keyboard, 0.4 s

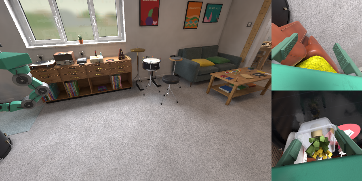R -2024 786 828, 22 94 -28, 79 0 62, 84. L -1293 750 627, 0 100 0, 97 0 -26, 104. Base. Camera 899, -1 51 86, 100 2 0

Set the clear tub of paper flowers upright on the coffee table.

R> r4 w2 x6
